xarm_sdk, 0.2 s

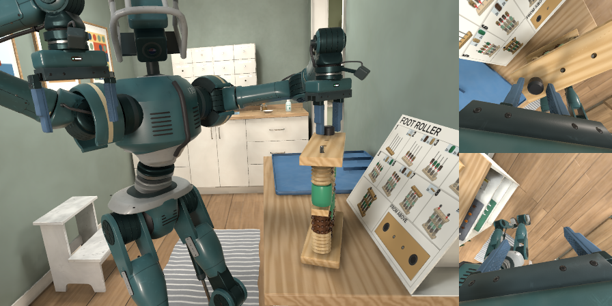R 259 -326 345, 0 0 -100, 0 -100 0, 110. L 505 174 260, 0 0 -100, -35 -94 0, 45. Base. Camera 841 -560 408, -66 71 -25, 74 67 -7
right.set_servo_cartesian([259.2, -326.0, 345.4, -180.0, 0.0, 0.0])
right.set_gripper_position(850)
left.set_servo_cartesian([504.8, 174.1, 259.9, -179.8, 0.0, -20.4])
left.set_gripper_position(348)
base.move(0.0, 0.0, 0.0)

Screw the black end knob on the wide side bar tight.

right.set_servo_cartesian([259.2, -325.9, 345.5, -180.0, 0.0, 0.0])
left.set_servo_cartesian([504.7, 174.1, 260.0, -179.9, 0.2, -15.8])
